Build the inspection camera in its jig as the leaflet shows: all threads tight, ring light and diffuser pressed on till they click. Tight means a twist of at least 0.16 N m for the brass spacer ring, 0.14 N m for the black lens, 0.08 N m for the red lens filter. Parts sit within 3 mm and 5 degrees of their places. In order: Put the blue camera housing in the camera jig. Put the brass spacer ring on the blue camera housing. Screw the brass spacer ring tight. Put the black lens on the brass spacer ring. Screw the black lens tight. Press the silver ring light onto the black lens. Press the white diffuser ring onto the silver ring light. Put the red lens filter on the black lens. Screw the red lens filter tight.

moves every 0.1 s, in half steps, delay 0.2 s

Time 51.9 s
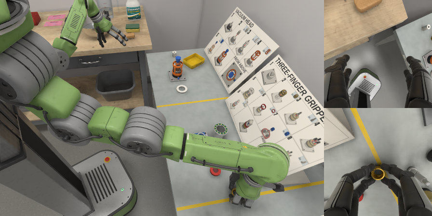C549 R562669296500600500474500403011t518486647i518514646m482514646r482486646e487595311 L432639490531594517592475468126t518574647i518426647m482426647r482574647e381618420

Rm500489496
hold
Ri500491497
Rm500490496r500510496
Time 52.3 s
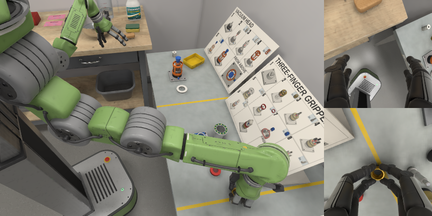C549 R562669296500600500474500403005t519489645i518510645m482511645r482488645e487596311 L432639490531594517592475468126t518574647i518426647m482426647r482574647e381618420

Rt499506498i500490496r500511496
R497496501
Rm500490496
Rt499507497i500490496m500489496r500512495
hold
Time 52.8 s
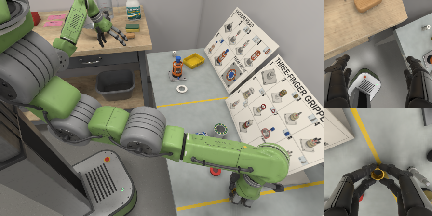C549 R562669296500600500474500403005t519489646i518510645m482510645r482488646e486595311 L432639490531594517592475468126t518574647i518426647m482426647r482574647e381618420

hold
R497486501500498500500
R493472508500496500500
R482458534500486500500e479502518
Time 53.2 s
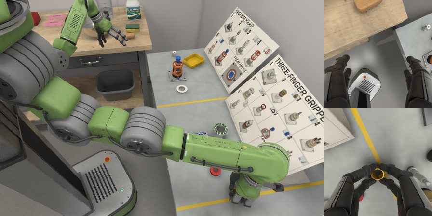C549 R562669296500600500475500403005t519489645i518510645m482510645r482488646e486595311 L432639490531594517592475468126t518574647i518426647m482426647r482574647e381618420

R468450563500476500500e464506532
R458450587502472501500
R452456596501470503500
R449466599501468503500
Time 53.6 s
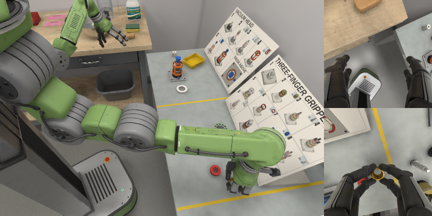C549 R558660305501600500486500401005t519489645i518510645m482510645r482488646e482596315 L432639490531594517592476468126t518574647i518426647m482426647r482574647e381618420

R451470600501468503500
R450474601501468503500
R450478601501468503500
R451488600503468503500e470506532
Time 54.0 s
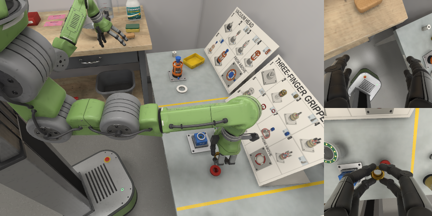C549 R548653325500600501509501400004t519489645i518510645m482510645r482488646e471596323 L432639490531594517592475468126t518574647i518426647m482426647r482574647e381617420

R456498591503470503500e476512528
R470508562501480503500e485512518
R484514528502490501500
R493512508502496501500
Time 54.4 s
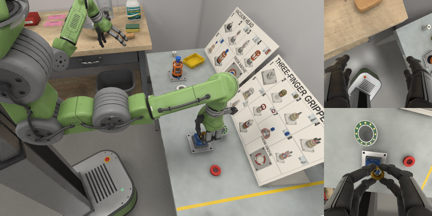C549 R538652345499600501530502405004t519489645i518510645m482510645r482488646e464597329 L432639490531594517592475468126t518574647i518426647m482426647r482574647e381618420

hold
hold
hold
hold
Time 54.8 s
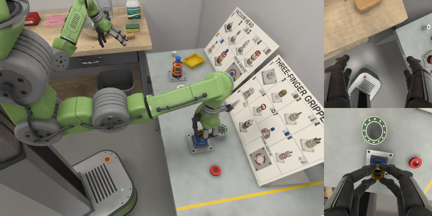C549 R537654347499600502532502405004t519489645i518510645m482510645r482488646e463598330 L432639490531594517592475468126t518574647i518426647m482426647r482574647e381618420

hold
hold
R501500498
hold
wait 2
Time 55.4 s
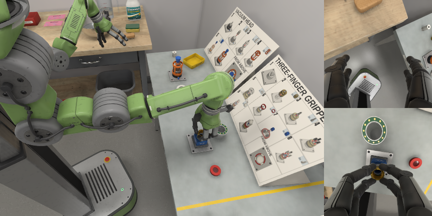C549 R537654347499600502532502405004t519489645i518510645m482510645r482488646e463598330 L432639490531594517592475468126t518574647i518426647m482426647r482574647e381618420

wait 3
R498502499500484500500
R497506501498470499500
R497506501498478499500
R496506499500492500500
R497504497
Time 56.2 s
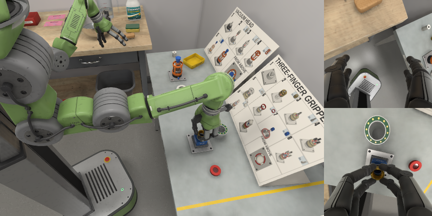C549 R537655347498600501542502409004t519489645i518510645m482510645r482488646e463598330 L432639490531594517592475468126t518574647i518426647m482426647r482574647e381618420

R499504497500504500500
R498502499500524500500
R498500499500548500500
R496500499500580500500
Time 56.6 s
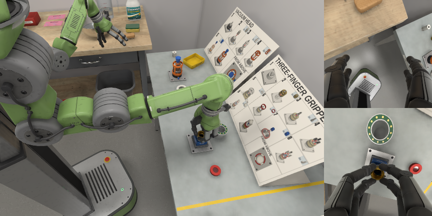C549 R537656347498600501545502411004t519489645i518510645m482510645r482488646e463598330 L432639490531594517592475468126t518574647i518426647m482426647r482574647e381618420

R496500499500604500500
R496500499500616500500
R496500499500618500500
R496500499500618500500
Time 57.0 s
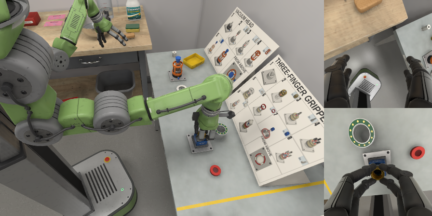C549 R537656347499600502494502400004t519489645i518510645m482510645r482488645e463601330 L432639490531594517592475468126t518574647i518426647m482426647r482574647e381618420

R496500499500616500500t499506497i500491496m500490496r500511496
R496500499500616500500
R498500499500616500500
R498500499500616500500t499508497i500489496m500488495r500513495
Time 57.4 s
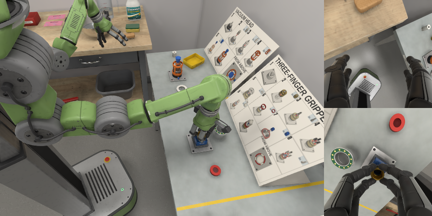C549 R537656347501600502421502439004t519489646i518509645m482510645r482488646e462606330 L432639490531594517592475468126t518574647i518426647m482426647r482574647e381618420

R498500499500618500500i500488495m500487494r500514494
R498500499500618500500
R498500499500616500500
R498500499500616500500i500490495m500489495r500512495e503508503
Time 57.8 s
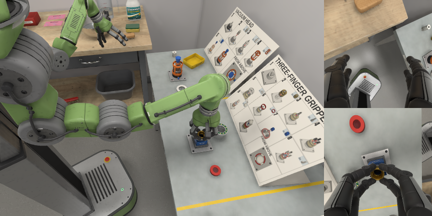C549 R537656347502600501402502519004t519489645i518509645m482510645r482488646e462611331 L432639490531594517592475468126t518574647i518426647m482426647r482574647e381618420

R498500499502618501500
R498500499502618501500t499506497i500491496m500490496r500511495
R498500499500616500500
R498500499500616500500m500490496
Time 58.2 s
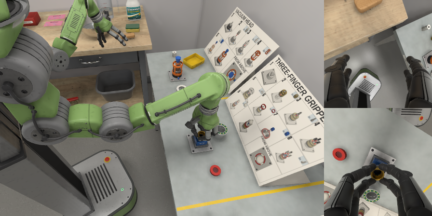C549 R537656348502600499450502587004t519489646i518509645m482510645r482488646e463613331 L432639490531594517592475468126t518574647i518426647m482426647r482574647e381618420

R498500499500616500500t500507497i500489495m500488495r500512495
R498500499502616501500t500508496m500487494r500513494e510502501
R498500499502618501500i500488494e506494500
R499500497500618500500e508494501
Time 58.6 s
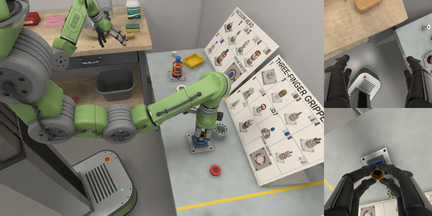C549 R537656348501600498532502595004t519489645i518509645m482510645r482488645e465617332 L432639490531594517592475468126t518574647i518426647m482426647r482574647e381618420

R499498497500614500500e506496500
R498498499500594500500
R498498499500568500500
R498498499500536500500
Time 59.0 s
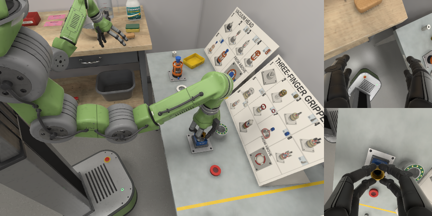C549 R537656347499600498592502539003t519490645i518509645m482510645r482488645e466616332 L432639490531594517592475468126t518574647i518426647m482426647r482574647e381617420

hold
hold
Rt499507497i500488495
R498498499501498498500t499503499i500493498m500493497r500508497
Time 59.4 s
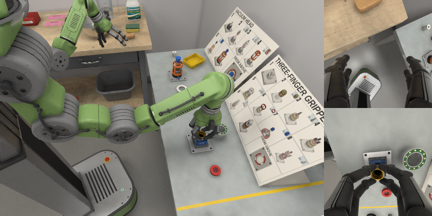C549 R537656347498600498600502508003t520490645i518509644m482510645r482488645e467616332 L432639490531594517592475468126t518574647i518426647m482426647r482574647e381617420

R496496499501496498500t499496501i500503501m500502500r500499500
R496494499503490499500t499491501i500509501m500509501r500493501
R496492499503472499500t499491501i500510501m500509501r500492501
R497490497501452498500t499492501i500510501m500509501r500492501
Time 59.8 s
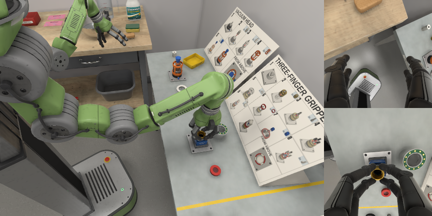C549 R537656347499600499599501512010t519486646i518512646m482512645r482486646e466617332 L432639490531594517592475468126t518574647i518426647m482426647r482574647e381617420

R496494499501424498500t500497501m500505501r500496501
R498496499500400500500t500500501i500501500m500501500r500499500
R498500499500390500500t500501500i500499500r500501500
R500498500500388500500m500499500
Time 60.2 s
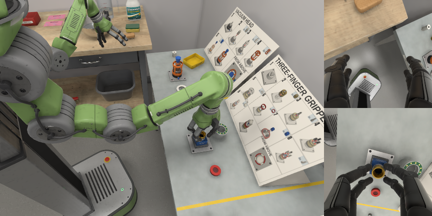C549 R537655347500600500586500551026t518479647i518521646m482521646r482479647e465615331 L432639490531594517592475468126t518574647i518426647m482426647r482574647e381617420

R499500497500388500500
R499498497500388500500
R498498499500388500500
R498498499500386500500
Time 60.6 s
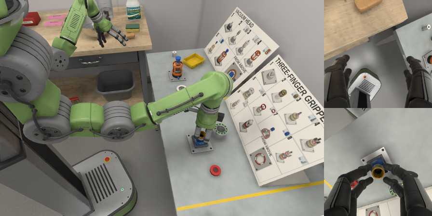C549 R537655347500600500511500599023t518480646i518520646m482520646r482480647e464611331 L432639490531594517592475468126t518574647i518426647m482426647r482574647e381617420

R498498499500386500500
R498500499500388500500
R498500499500388500500
R498498499500388500500
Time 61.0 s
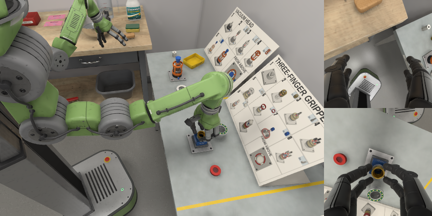C549 R537655347500600500443500582023t518480646i518520646m482520646r482480647e464609331 L432639490531594517592475468126t518574647i518426647m482426647r482574647e381617420

R498498499501388498500
R498498499501386498500
R498498499500388500500
R498498499500388500500
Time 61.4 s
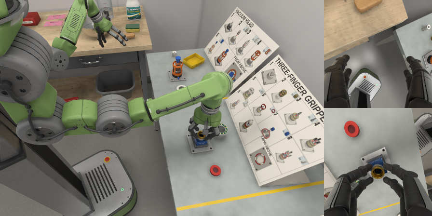C549 R537655347500600500401500515023t518480646i518520646m482520646r482480647e463605331 L432639490531594517592475468126t518574647i518426647m482426647r482574647e381617420

R498500499500388500500
R496500499500386500500
R499498497501388498500
R499498497501388498500
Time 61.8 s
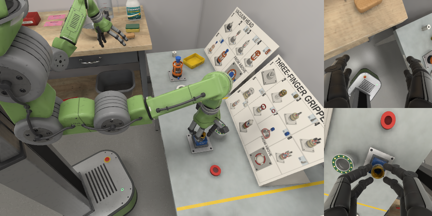C549 R537655347499600500422499437023t518480646i518520646m482520646r482480647e463601331 L432639490531594517592475468126t518574647i518426647m482426647r482574647e381617420

R498498499500388500500e500492500
R498498499500390500500e502502501
R498498499500410500500
R498498499500434500500
